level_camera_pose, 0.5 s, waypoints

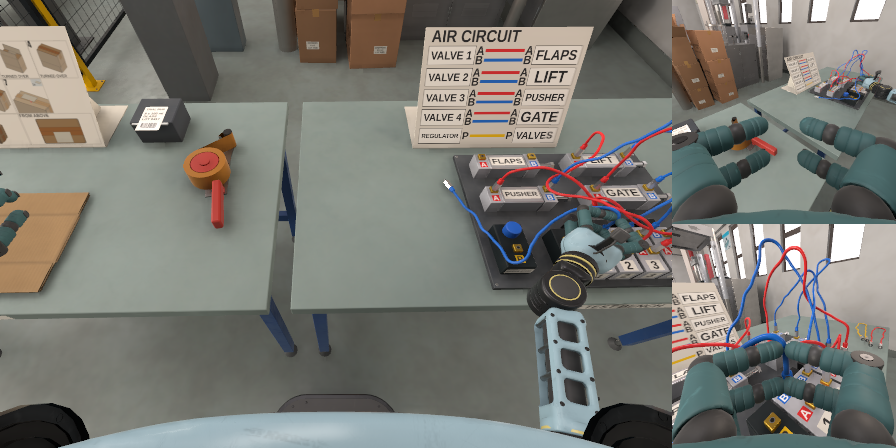R 528 499 332, 74 -3 67, 68 3 -74, 0, tips 19 -8 109, 19 8 109, -19 5 104, -19 -6 104. L -400 314 253, 71 21 67, 68 -1 -73, 26, tips 19 21 109, 19 -21 109, -19 -21 109, -19 21 109. Base. Head 0 57. Camera 1478, 0 84 54, 100 0 0
R632625333574497567568503426000t500500500i500500500m500500500r500500500 L400578313571521567568499427026t500500500i500500500m500500500r500500500 B500500500 E500500

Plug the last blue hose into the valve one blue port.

R648631343581505559559499419000t500510492i500486489m500493495r500506496 L400578313571521567568499427027t500501500i500499500 E499500
